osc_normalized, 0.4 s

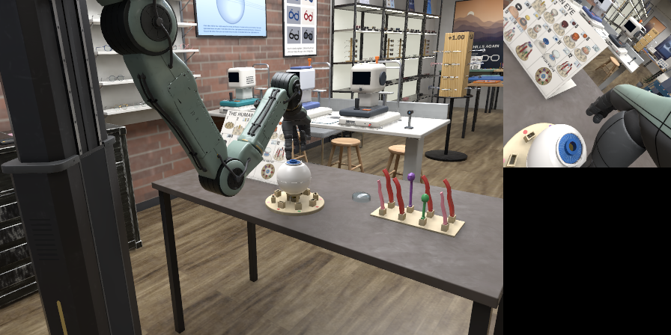R 401 479 998, 5 -2 -100, 31 95 0, 112, tips 21 -11 148, 29 122 150, 7 117 150, -14 48 79. Base. Camera 352 -760 1314, -8 95 -29, 100 7 -4

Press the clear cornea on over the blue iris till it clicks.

[0.089, 0.006, 0.012, 0.000, 0.000, 0.000, -1.00, 0.000, 0.014, 0.005, 0.004, -0.007, -0.001, 0.000, -0.001, -0.001, 0.000, 0.000, 0.000, 0.000, 0.000, 0.000]
